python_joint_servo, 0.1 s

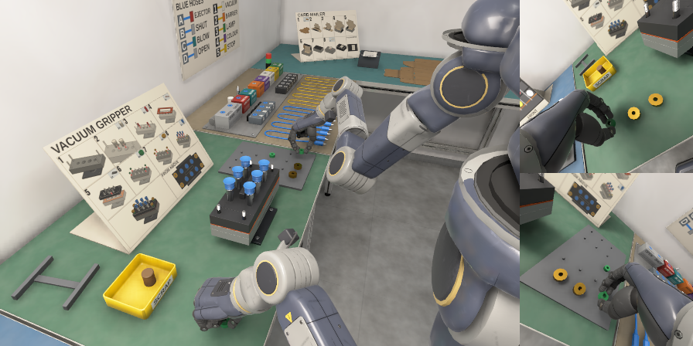R joints 20 36 52 80 8 -92 -72, 432 -509 856, 0 0 -100, 100 7 0, 12, tips 15 34 124, 24 60 126, 6 62 125, -10 41 58, -22 41 53. L joints -87 -20 52 118 -8 -76 41, 385 117 846, 0 0 -100, -100 0 0, 12, tips 15 -33 125, 24 -61 125, 6 -58 126, -10 -42 58, -22 -42 52. Torso joints 615. Base. Camera 194 401 1411, 32 -75 -57, -92 -40 0
right.servo_j([0.355, 0.626, 0.904, 1.388, 0.134, -1.604, -1.256])
right.gripper.move(0.012)
right.move_thumb(0.015, 0.034, 0.124)
right.move_index(0.024, 0.060, 0.126)
right.move_middle(0.006, 0.062, 0.125)
right.move_ring(-0.010, 0.041, 0.058)
right.move_little(-0.022, 0.041, 0.053)
left.servo_j([-1.521, -0.357, 0.909, 2.063, -0.135, -1.330, 0.722])
left.gripper.move(0.012)
left.move_thumb(0.015, -0.033, 0.125)
left.move_index(0.024, -0.061, 0.125)
left.move_middle(0.006, -0.058, 0.126)
left.move_ring(-0.010, -0.042, 0.058)
left.move_little(-0.022, -0.042, 0.052)
torso.move(0.615)
base.move(0.000, 0.000, 0.000)

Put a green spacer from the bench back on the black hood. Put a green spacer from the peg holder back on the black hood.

right.servo_j([0.289, 0.609, 0.902, 1.492, 0.131, -1.646, -1.180])
right.gripper.move(0.000)
right.move_thumb(0.016, 0.040, 0.122)
right.move_index(0.023, 0.057, 0.124)
right.move_middle(0.006, 0.060, 0.124)
left.servo_j([-1.533, -0.319, 0.931, 2.072, -0.149, -1.363, 0.697])
left.gripper.move(0.000)
left.move_thumb(0.015, -0.041, 0.123)
left.move_index(0.023, -0.059, 0.124)
left.move_middle(0.006, -0.053, 0.124)
